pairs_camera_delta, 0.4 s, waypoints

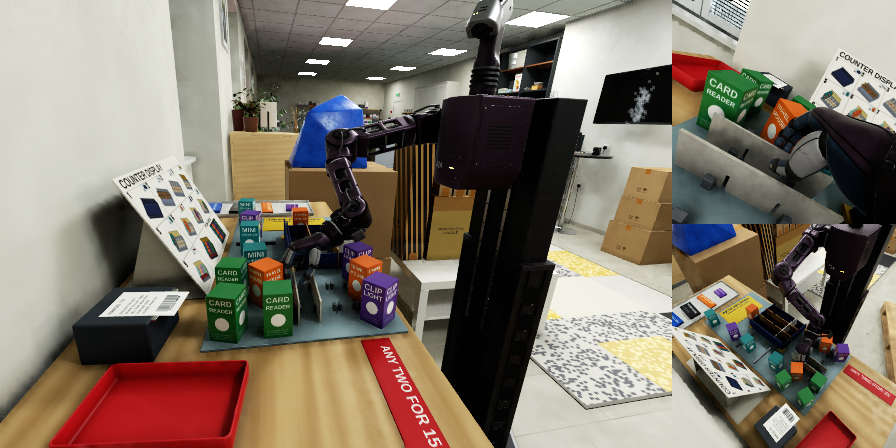R -88 122 702, -28 96 -2, -93 -27 -26, 15, tips 12 25 104, 20 54 105, 5 53 105, -8 34 55, -18 33 50. Base. Camera 386, 4 -95 -30

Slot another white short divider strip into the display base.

position x=+0 y=+0 z=+1 rotation rx=-0.1 ry=+0.0 rz=+0.1 grip=-8 thumb thumb_x=+0 thumb_y=+4 thumb_z=+0 index index_x=+0 index_y=-4 index_z=+0 middle middle_x=+0 middle_y=-5 middle_z=+0 ring ring_x=+0 ring_y=+0 ring_z=+0 little little_x=+0 little_y=+0 little_z=+0 | base forward=+0 left=+0 turn_left=+0.0
